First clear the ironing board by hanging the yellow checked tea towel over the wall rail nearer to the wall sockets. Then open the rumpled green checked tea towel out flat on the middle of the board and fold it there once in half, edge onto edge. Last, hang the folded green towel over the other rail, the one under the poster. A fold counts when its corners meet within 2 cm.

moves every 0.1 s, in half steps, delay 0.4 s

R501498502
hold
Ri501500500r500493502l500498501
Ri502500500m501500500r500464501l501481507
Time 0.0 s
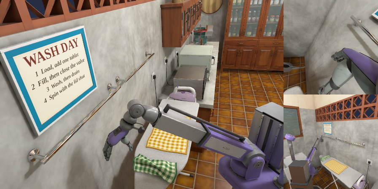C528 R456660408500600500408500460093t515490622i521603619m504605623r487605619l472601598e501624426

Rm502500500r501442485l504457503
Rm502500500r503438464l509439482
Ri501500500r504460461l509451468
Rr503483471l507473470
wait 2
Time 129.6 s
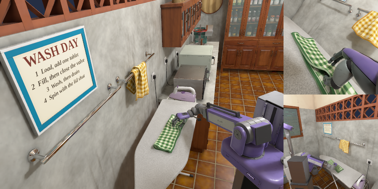C528 R546742553450586492414450488041t515520622i524575623m506576623r491531578l482532570e601705541

R514500530500520500500
R516500528500520500500
R519500526503520500500
R520498527503520500500
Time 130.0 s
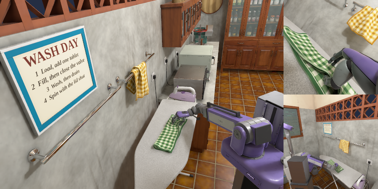C528 R547742560450587499413450499041t515520622i524575623m506576623r491531578l482532570e602705541

R520498527500518500500
R521500525500516500500
R518500521502514499500
R518500521502512499500
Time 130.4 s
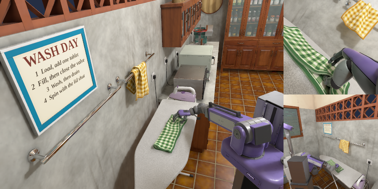C528 R551742566450586506414450511041t515520622i524575623m506576623r491531578l482532570e606705541

R517498520500512500500
R513498515500508500500
R506500508500506500500
R501500504
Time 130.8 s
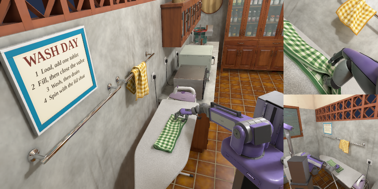C528 R555742572451587511416450520041t515520622i524575623m506576623r491531578l482532570e609705541

hold
R499498498
hold
hold
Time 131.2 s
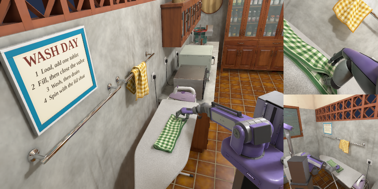C528 R557742574451586513417450524041t515520622i524575623m506576623r491531578l482532570e610705541

Rt500504500i500496500m500496500
R499500498
R499502498t500504500i500496500m500495500
Rt500504500i500496500m500495500
R499502498i500496500
R499502498t500504500i500496500m500496500
R499502498t500504500i500496500m500496500
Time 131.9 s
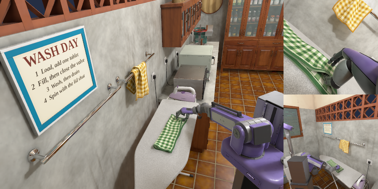C528 R557742574451586513417450524034t515523622i524572623m506572623r491531578l482532570e610705541

R500502497t500504500i500496500m500496500
R502502499t500504500i500496500m500496500
R503502497t500504500i500495500m500495500
R503502497t500504500i500495499
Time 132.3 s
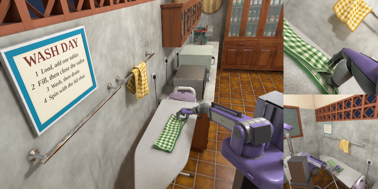C528 R557743574451586513417450524025t515526622i524567623m506567623r491531578l482532570e610706541

R503502497t500504500i500495499m500495500
R504500499t499504500m500495500
R504500499t499504500i500499500m500495500
R503500497t500504500m500495500
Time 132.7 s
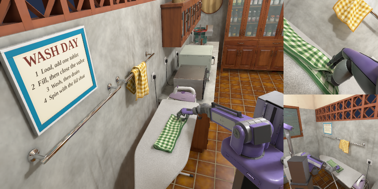C528 R558744574451586513417450524015t516531622i524562623m506562623r491531578l482532570e610706541

Rt500504500i500499500m500495500
Rt500505500i500496499m500495500
Rt500505500m500494500
R505496496t500507499i500496499m500493499
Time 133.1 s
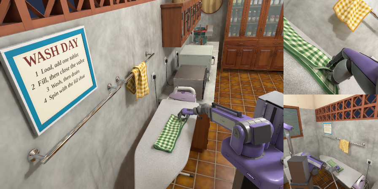C528 R559744574451586513417450524006t515536622i524558622m506556623r491531578l482532570e611706541

R510490494t500508499i500496499m500496498
R516490491t500504499i500496499
R519496492i500495498
R521500490t500503498i500495498
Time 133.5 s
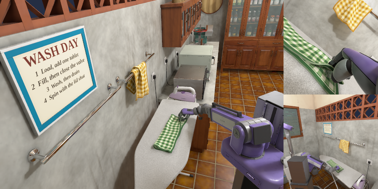C528 R559744574451586513417450524003t515536623i524555621m506554625r491531578l482532570e611706541

R521502490t502520492i498493498m499488495r500500498l501500500
R513502494t505536480i495486494m498480489r500499496l501499497
Rt508548466i493479489m496472482l502499496
Rt508548466i493479489r500499496
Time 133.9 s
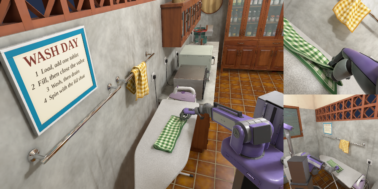C528 R562743572451586513417450524001t515537624i525553620m507555625r491531578l482532570e615705539

Rr500499496l502500496
Rr500499496l501499496
Ri494479489r500499496l501499496
R500500497t508546468i494480490m497473483l501500498
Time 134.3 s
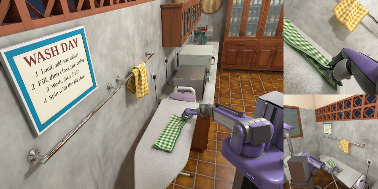C528 R565743572451586513417450524000t515538623i523551620m506554624r492530575l483531566e616706538

R500500497500498500500t504530482i497492496m498486490r500500501l500501502
R503498497t501500496i500512502m500509498r500501503l500500503
R503496497500496500500t500482499i500518502m499522499r500500505l499501507
R505494496t499479500i500523502m498521499r500501503
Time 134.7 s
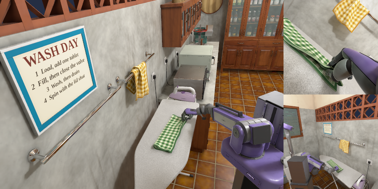C528 R565743572451586513417450524000t515539623i524551620m507554625r492529571l484530562e616706538

R506494495502496499500m498515499r499501503l499501505
R508496494t500492500i500507500m499504499
R508496494500498500500t500499500r500501502l500501502
R509496495500498500500m500499501l500501502
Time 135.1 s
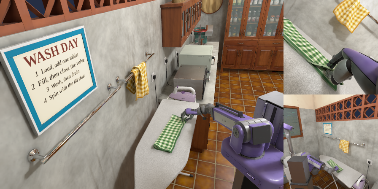C528 R566743571451586512417450522028t515527622i523568622m507572623r492530576l483531567e617705539

R509494495500496500500
R508494494
R509494492499496498500
R509496492
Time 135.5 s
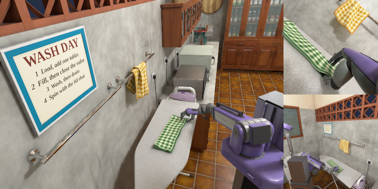C528 R567742570451586512416450520041t515520622i523575622m506576622r492531578l482532570e619705539

R508496494500498500500
R507494496
R511482501
R511470504499500496500
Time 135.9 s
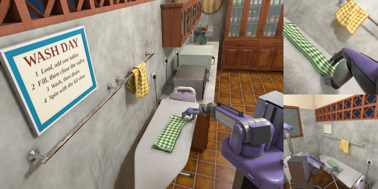C528 R570741569451587510415450518040t515520622i523575622m506575623r492531579l482532571e620704539

R505460506497500487500
R498452507496500480500
R494448508495500475500
R492450506495500473500
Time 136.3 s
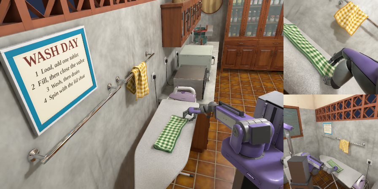C528 R572738569452587510415451518040t515520622i523575622m506575623r492531579l482532571e622701539

R491460505495500475500
R493470504496500483500
R496484501
hold
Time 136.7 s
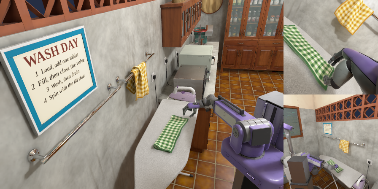C528 R572728571467594507408466519040t515520622i523575622m506575623r492531579l482532571e617687541

hold
R483500501499508496500t500497500i500503501m500503500
R466502503496516493500t500493500i500506501m500506500
R446504504495526491500t500490500i500509500m500509500
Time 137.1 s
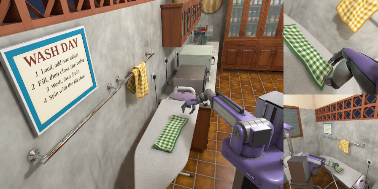C528 R571725571474597505406474520040t515520622i523575622m506575623r492531579l482532571e615681542

R431506505494534487500t500489500i500510500m500511500
R421506506493538485500t500489500i500511499m500511500
R419506506493540485500t500489500i500510499m500511500
R421506499494542487500i500507499
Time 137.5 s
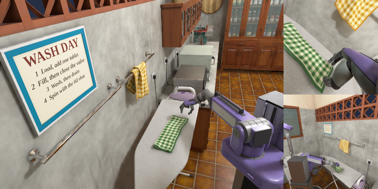C528 R566725572479598505407478530051t515514622i523581623m506581623r492531579l482532571e608680540

R423504492494544487500
R428502482494544490500
R433502476495544491500
R440504466498544494500
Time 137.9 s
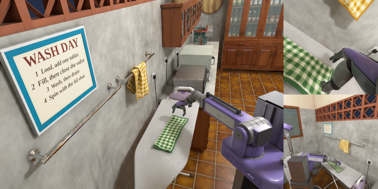C528 R550727573491600503418491556077t515501622i523593622m506594623r492531579l482532571e590678536

R445504460498544494500
R452502452497544497500
R455500444497544497500
R460500437499544498500
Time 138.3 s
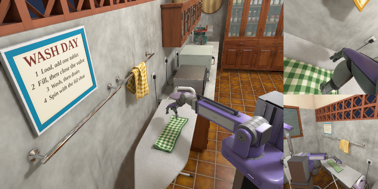C528 R537728569498600500439499579080t515500622i523595622m506595623r492531579l482532571e572677528

R463502434500544500500
R465504430498546501500
R468504428497546500500
R473506421497546500500
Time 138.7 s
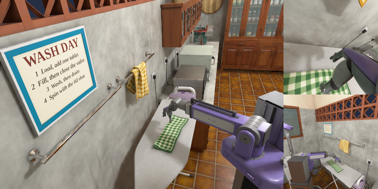C528 R528729558500600499466501594080t515500622i523595622m506595623r492531579l482532571e558677515

R478508414499544498500
R484510406499544498500
R490514404499542498500
R496516404497540500500
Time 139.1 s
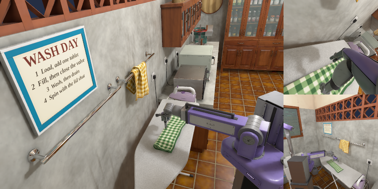C528 R521730543499600499498501600080t515500622i523595622m506595623r492531579l482532571e546678502

R498516408497538500500
R501512423497530500500
R501508442499524498500
R500504469
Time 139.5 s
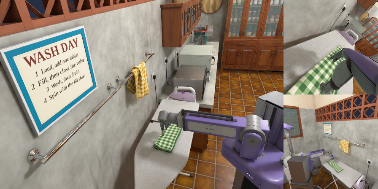C528 R518732524499600500529501596080t515500622i523595622m506595623r492531579l482532571e537680486

R500504487
hold
R500500500497500500500
hold
